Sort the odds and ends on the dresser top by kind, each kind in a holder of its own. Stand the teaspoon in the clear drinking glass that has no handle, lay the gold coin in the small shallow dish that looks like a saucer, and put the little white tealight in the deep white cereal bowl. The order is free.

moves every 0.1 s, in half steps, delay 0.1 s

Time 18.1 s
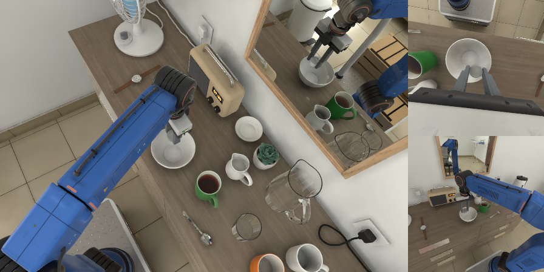C565 R493715342500600501448499585037

R500530479
R498518486
R498508494
hold
hold
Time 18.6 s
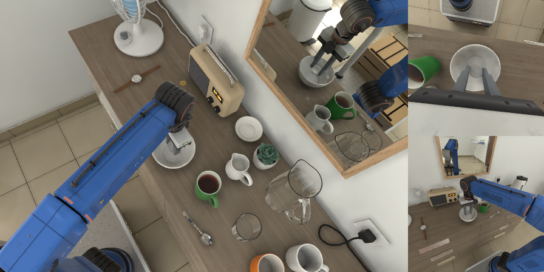C565 R493721337500600500448500585037

hold
R498502499
R498506499
R500514500
R500518500
R498524501
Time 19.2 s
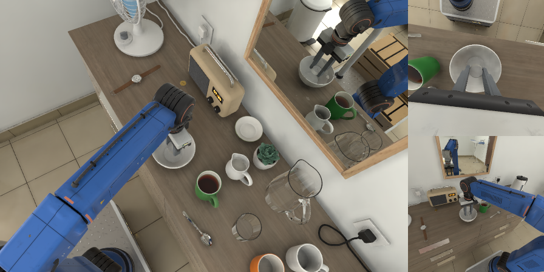C565 R494723337500600500448500585037

R498528501
R498530501
R499528498
R498524499
R498518499
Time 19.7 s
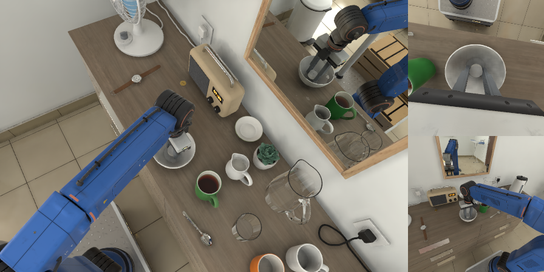C565 R494731337500600500448500585037

R498510501
R500506500
hold
hold
R498498499500500500507
